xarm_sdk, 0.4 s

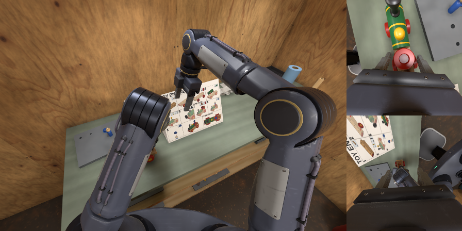R 496 11 389, -8 15 -99, -87 -49 0, 72. L 443 207 95, -11 46 -88, 97 24 0, 72. Base. Camera 54 7 770, 69 6 -72, 9 -100 0
right.set_servo_cartesian([496.3, 10.7, 389.2, -179.8, 9.8, -60.5])
right.set_gripper_position(558)
left.set_servo_cartesian([442.6, 207.5, 94.9, 179.7, -28.5, 104.3])
left.set_gripper_position(555)
base.move(0.0, 0.0, 0.0)

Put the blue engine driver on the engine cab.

right.set_servo_cartesian([496.4, 10.7, 389.2, -179.8, 9.8, -60.5])
left.set_servo_cartesian([446.4, 218.7, 132.7, 179.7, -27.3, 104.2])
left.set_gripper_position(315)
base.move(0.1, 0.0, 0.0)
